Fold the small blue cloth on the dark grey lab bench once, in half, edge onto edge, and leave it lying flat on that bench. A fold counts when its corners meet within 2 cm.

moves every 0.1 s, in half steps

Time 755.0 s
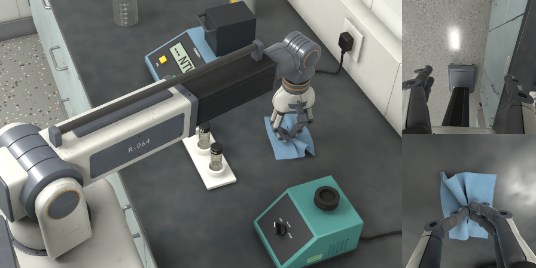C546 R554778525501600500402501480003t500489645i512509646m488509646e534714510 L368717550500600499593500537126t500575645i512426647m488426647e366662526

Rt500473500i500526500m500526500
R498502499t500465498i500532499m500532499
Rt500469496i500533497m500533496
Rt500489499i500526497m500527496
Rt500504501m500517497
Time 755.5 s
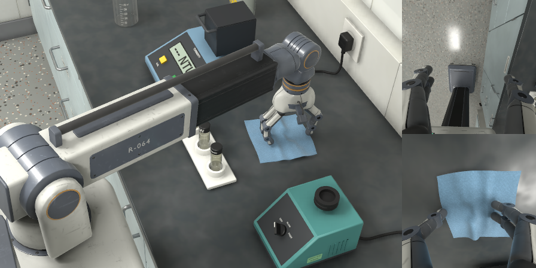C546 R554778525500600500402500480080t500452644i512550644m488551643e534714510 L368717550500600499593500537126t500575645i512426647m488426647e366662526

Rt500509502i500507499m500496502
Rt500504501i500501501m500493503
Rt500512500i500485503m500484503
Rt500521496i500474501m500478500
Rt500524494i500472499m500476498
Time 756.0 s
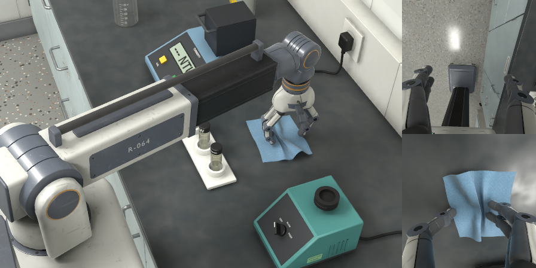C546 R554778525500600500402500480045t500473643i512536645m488535645e534714510 L368717550500600499593500537126t500575645i512426647m488426647e366662526

Rt500518496i500478498m500480498
Rt500508499m500489499
Rt500501502i500495501m500495501
Ri500497501m500498501
Rt500498503i500499502
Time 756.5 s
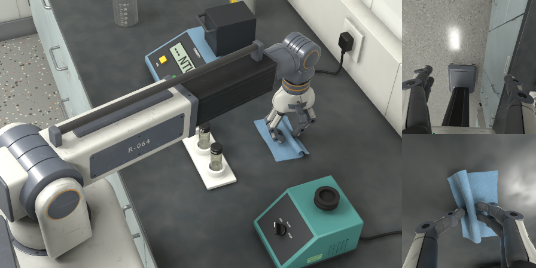C546 R554778525500600500402500480019t500484642i512520644m488520644e534714510 L368717550500600499593500537126t500575645i512426647m488426647e366662526

Rt500498502i500500501m500500501
Ri500501501m500501501
Rt500498501i500501501m500501501
Rt500485502i500510502m500510502
Rt500477503i500517503m500517503
Rt500478503i500517503m500517503
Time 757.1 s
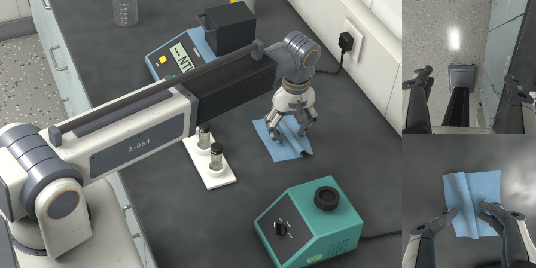C546 R554778525501600500402501480038t500470646i512526646m488526646e534713510 L368717550500600499593500537126t500575645i512426647m488426647e366662526

Rt500479500i500517502m500516502
Ri500515500m500515500
Ri500514499m500514499
Ri500511499m500511499
hold
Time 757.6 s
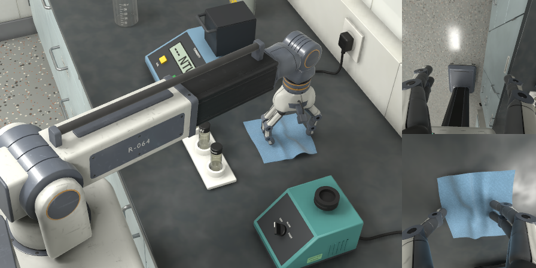C546 R554778525500600500402500480078t500450646i512545647m488545647e534713510 L368717550500600499593500537126t500575645i512426647m488426647e366662526

hold
hold
R499484497t500506500i500495500m500495500
R499468497t500513500i500487500m500488500
R498460499501506498500m500488500
R496466498502516501500t500508500i500488500m500488500
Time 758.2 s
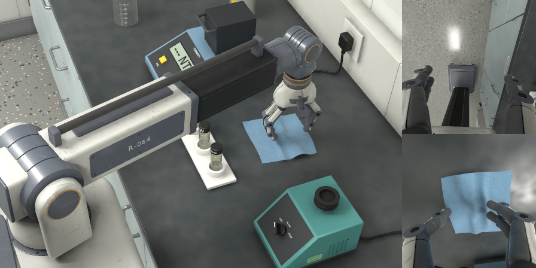C546 R554773525500600500402500481061t500460646i512538646m488539646e534710510 L368717550500600499593500537126t500575645i512426647m488426647e366662526

R496472498502528501500t500511500i500488500m500488500
R499476497500536500500t500512500i500488500m500488500
R499478497500538500500t500512500i500488500m500488500
R499482497500538500500t500509499i500493500m500493500
R499488497500540500500t500510497i500493498m500493498
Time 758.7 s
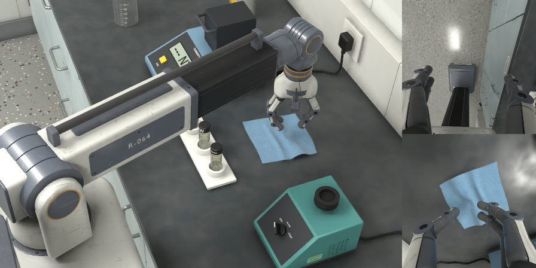C546 R554768525500600500401500510029t500475646i512522646m488522647e533705509 L368717550500600499593500537126t500575645i512426647m488426647e366662526

R498494499500540500500t500503500i500498500m500497500
R498496499502540501500t500504499i500497499m500497499
R498496499502540501500t500511496i500491497m500491497
R497496496500540500500t500501500i500500501m500499500
R496498498500538500500t500506498i500496499m500495499
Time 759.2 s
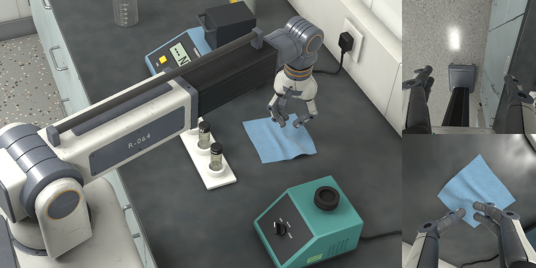C546 R554768525500600500410500544012t500486643i512515644m488515644e533705509 L368717550500600499593500537126t500575645i512426647m488426647e366662526

R495498497500538500500t500495503i500503502m500503502
R494498499500540500500t500501500i500499500m500499500
R492496498500540500500t500495503i500503502m500503502
R490496498502540501500t500497501i500502501
R490496498502540501500t500497501
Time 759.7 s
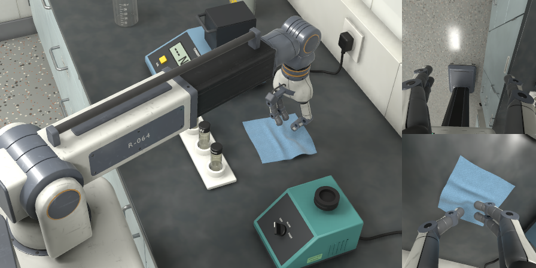C546 R553768525500600500428500569017t500483645i512517646m488516646e532705509 L368717550500600499593500537126t500575645i512426647m488426647e366662526

R490496498500540500500m500501500
R490496498500538500500
R490498498500538500500
R492498498502538501500
R492498498502538501500
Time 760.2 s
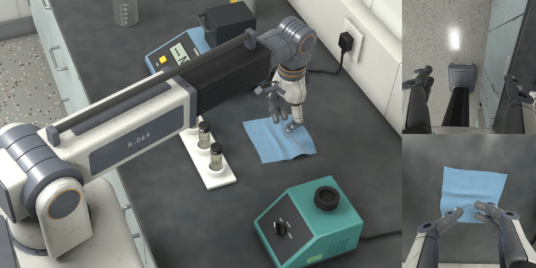C546 R550768525500600500458500591020t500481645i512518647m488518647e530705509 L368717550500600499593500537126t500575645i512426647m488426647e366662526

R495496497500532500500
R495496497500524500500
R496496498500512500500
hold
hold
R498500499500500500500
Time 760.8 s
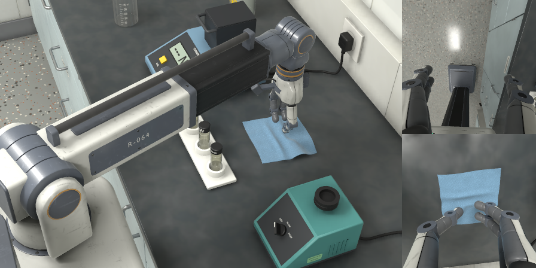C546 R549768525500600500475500597020t500481645i512518647m488518647e529705509 L368717550500600499593500537126t500575645i512426647m488426647e366662526

R493514501500502500500
R489530504
R489538504
R495536502
R498528499
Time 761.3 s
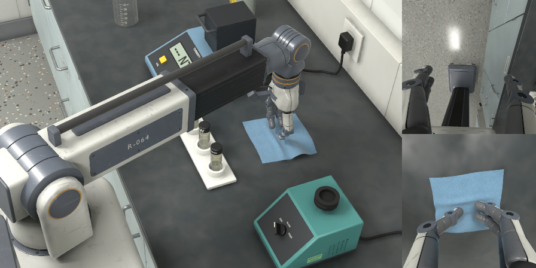C546 R548775526500600500476500597020t500481645i512518647m488518647e528711509 L368717550500600499593500537126t500575645i512426647m488426647e366662526

R499520497
R499512497
R499508497
hold
hold
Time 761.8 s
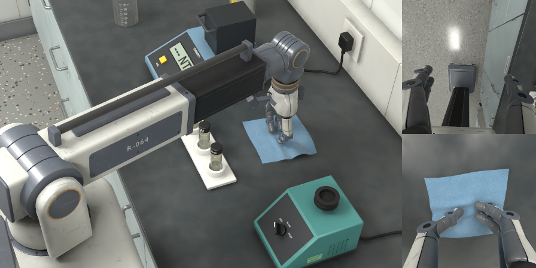C546 R548778526500600500476500597019t500481645i512518646m488518646e528714509 L368717550500600499593500537126t500575645i512426647m488426647e366662526

R498504499t500499501
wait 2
R499502497t500504500i500496500m500496500
R500502496
R501502494t500504500i500496500m500496500
R500502491t500503500i500496500m500496500
R500502491t500503501i500496501m500496501
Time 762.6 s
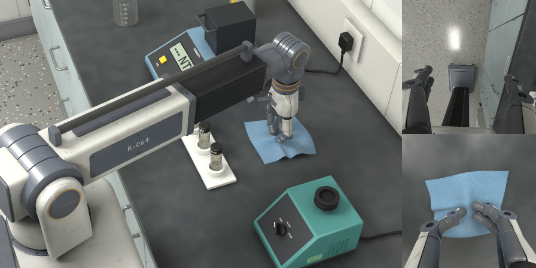C546 R548778525500600500476500597009t500487645i512513646m488513646e528714509 L368717550500600499593500537126t500575645i512426647m488426647e366662526

R500500491t500503501i500496501m500496501
R502502492t500503501i500496500m500496500
R502502492t500504500i500495500m500495500
R500502491t500504500i500495500m500495500
R500502491t500504500i500495500m500495500
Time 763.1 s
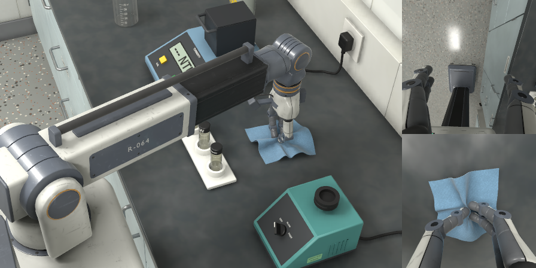C546 R549778523500600501476500597000t500493645i512507647m488506647e529713507 L368717550500600499593500537126t500575645i512426647m488426647e366662526

R500502491t500504501i500495500m500495500
Rt500502500i500494500m500494500
R499502497t500503498i500496498m500496498
Rt500506497i500494497m500494497
R499502497
Rt500506498m500495498
hold
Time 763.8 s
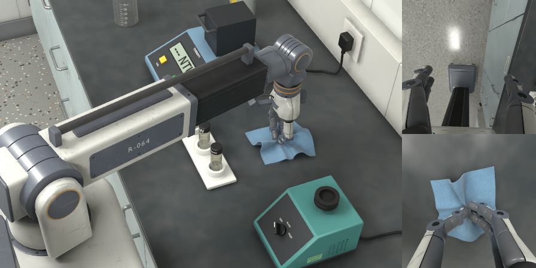C546 R549778523500600501476500597000t500493646i512505647m488505647e529713507 L368717550500600499593500537126t500575645i512426647m488426647e366662526

hold
R499492497494500499500
R500480496490500498500
R501466494486500498500
R499456488482500496500
R501454485478500494500
